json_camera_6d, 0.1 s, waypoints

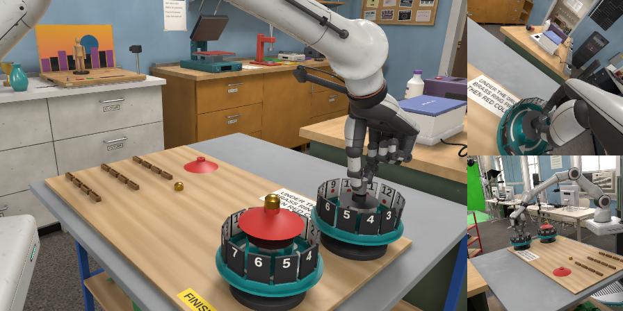R 263 45 772, -4 94 34, 74 -20 64, 12, tips 20 43 176, 22 90 178, 10 63 99, -14 59 88, -31 58 79. Base. Camera 465, 2 -94 -34
{"arm": {"position": [0.263, 0.045, 0.772], "rotation": [-0.674, -0.273, 0.686, 0.737, -0.201, 0.645], "gripper": 0.012, "thumb": [0.020, 0.043, 0.176], "index": [0.022, 0.090, 0.178], "middle": [0.010, 0.063, 0.099], "ring": [-0.014, 0.059, 0.088], "little": [-0.031, 0.058, 0.079]}, "base": [0.000, 0.000, 0.000]}

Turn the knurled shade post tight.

{"arm": {"position": [0.263, 0.045, 0.771], "rotation": [-0.674, -0.259, 0.692, 0.738, -0.202, 0.644], "gripper": 0.014, "thumb": [0.016, 0.042, 0.176], "index": [0.027, 0.090, 0.178], "middle": [0.010, 0.063, 0.098], "ring": [-0.014, 0.059, 0.088], "little": [-0.030, 0.058, 0.079]}, "base": [-0.001, 0.000, 0.000]}
